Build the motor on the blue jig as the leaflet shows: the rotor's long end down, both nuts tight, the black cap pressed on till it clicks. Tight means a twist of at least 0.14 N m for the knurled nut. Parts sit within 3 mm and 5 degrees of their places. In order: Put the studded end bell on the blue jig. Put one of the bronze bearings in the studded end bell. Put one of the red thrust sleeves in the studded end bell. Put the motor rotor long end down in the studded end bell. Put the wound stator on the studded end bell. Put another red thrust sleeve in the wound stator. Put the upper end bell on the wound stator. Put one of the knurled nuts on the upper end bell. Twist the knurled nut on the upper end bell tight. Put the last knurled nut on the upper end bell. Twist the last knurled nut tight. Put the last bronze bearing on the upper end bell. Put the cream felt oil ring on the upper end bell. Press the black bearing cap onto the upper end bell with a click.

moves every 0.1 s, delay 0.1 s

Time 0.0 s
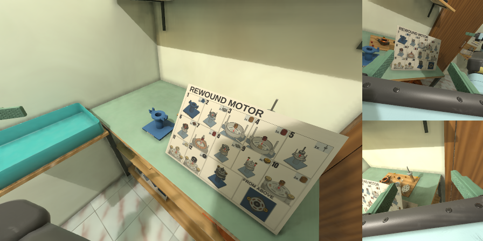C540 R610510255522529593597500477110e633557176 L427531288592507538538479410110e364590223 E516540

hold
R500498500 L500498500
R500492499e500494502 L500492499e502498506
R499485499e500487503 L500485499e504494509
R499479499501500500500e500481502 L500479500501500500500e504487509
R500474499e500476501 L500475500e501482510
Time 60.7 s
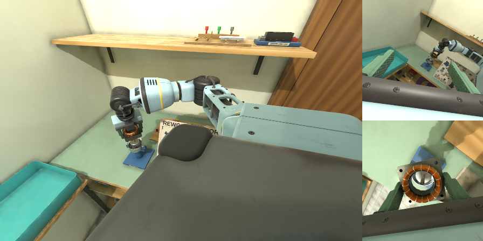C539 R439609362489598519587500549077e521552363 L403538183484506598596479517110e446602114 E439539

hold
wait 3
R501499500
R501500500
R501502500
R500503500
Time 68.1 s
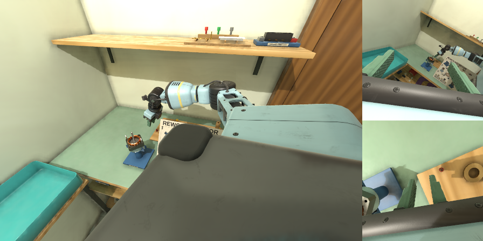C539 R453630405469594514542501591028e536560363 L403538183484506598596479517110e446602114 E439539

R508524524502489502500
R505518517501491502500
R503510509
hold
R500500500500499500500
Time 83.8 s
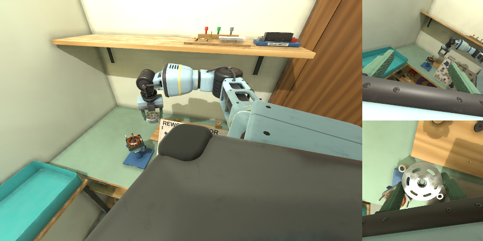C539 R457601383496599515596500529073e535544364 L403538183484506598596479517110e446602114 E439539

R460492465500482500500
R464495462500483501500
R471502462500485500500
R480506470500488500500
R491512484500493501500
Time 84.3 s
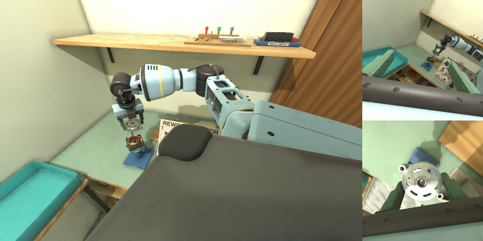C539 R439600364492599514583499555073e521543363 L403538183484506598596479517110e446602114 E439539

R498513495500496501500
R501507499
hold
R500500500
hold
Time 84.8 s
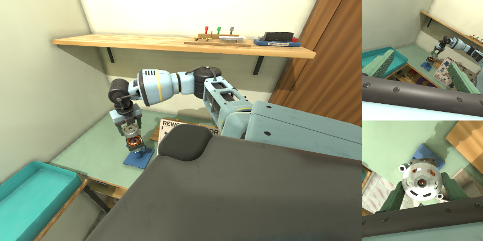C539 R439604363490599513581500558073e521545363 L403538183484506598596479517110e446602114 E439539

R500501500499501499500
R500503500
R500505500499501500500
R500506500
R501505501
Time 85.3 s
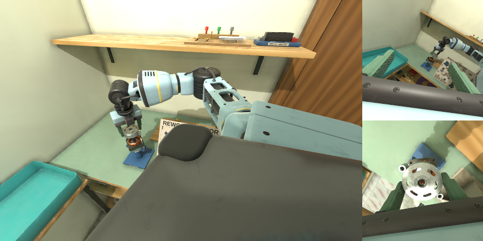C539 R439606363491599512582501557073e520546363 L403538183484506598596479517110e446602114 E439539

R500505501
R500505500
R500506500
R500506500
R500506500
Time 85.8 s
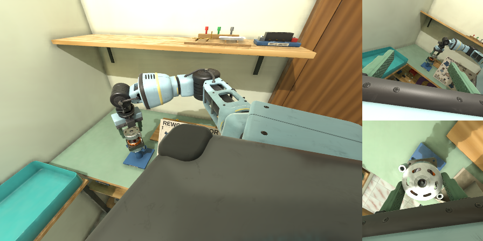C539 R439609363491599512582501557073e520547363 L403538183484506598596479517110e446602114 E439539

R500505499
R500504499
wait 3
R500500500
R500501500
R500503500
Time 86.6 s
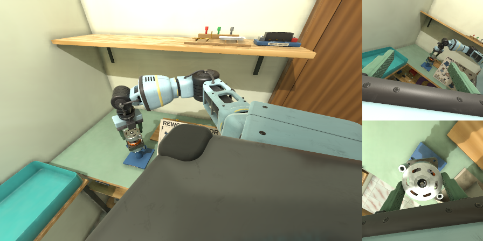C539 R439611363491599512582501557073e520548363 L403538183484506598596479517110e446602114 E439539

R500505500
R500505500
R500505500
R500506500
R501506500
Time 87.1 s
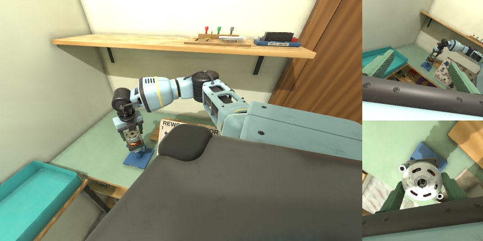C539 R439613363491599512582501557073e520549363 L403538183484506598596479517110e446602114 E439539

R500505500e500498500
R500505500
R500505500
R500506500
R500506500
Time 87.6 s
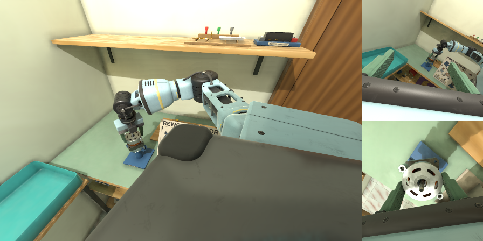C539 R439616363491599512582501557073e519549363 L403538183484506598596479517110e446602114 E439539

R500505500
R500505500
R500505500
R500506500
R500506500
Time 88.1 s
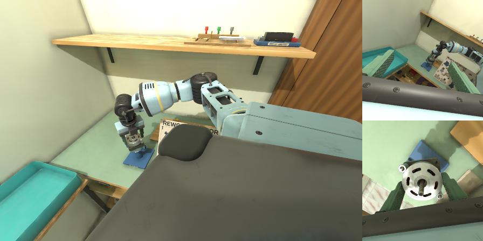C539 R439619363491599512582501557073e519550363 L403538183484506598596479517110e446602114 E439539

R500507500
R500510500
R500512500
R499501501500500500500
R500500501
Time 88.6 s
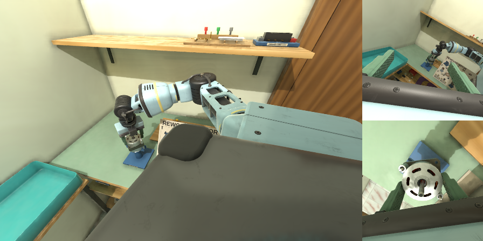C539 R438620363491599513582500557073e518550363 L403538183484506598596479517110e445603115 E439539

hold
R500500500499500500500
hold
hold
R501501500500500500514
